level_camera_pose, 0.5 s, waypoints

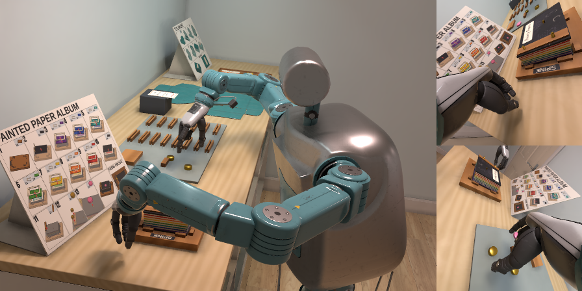R -35 629 1631, 0 100 -1, -70 -1 -71, 54, tips 15 0 124, 15 94 125, 6 44 74. L -155 669 1107, 0 100 0, 51 1 -86, 10, tips 15 -34 125, 21 -59 125, 4 -59 125. Base. Camera 717, 3 35 93, 100 -9 0
R491657658500600499430499429054t500500500i500500500m500500500 L461667527500600500551501414010t500500500i500500500m500500500 B500500500

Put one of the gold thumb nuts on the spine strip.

R491657658500600499430500429071t500488499i500511499 Lt500501500
